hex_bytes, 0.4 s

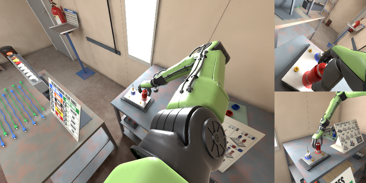R 58 644 523, 0 100 0, -85 0 52, 55, tips 15 12 124, 24 81 125, 7 82 125, -10 40 66. Base. Head -52 50. Camera 1586, 0 77 64, 100 0 0

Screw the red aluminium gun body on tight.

80080080080080080089F80583F8007FA7BF8007FF7B9800800800800800800800800800
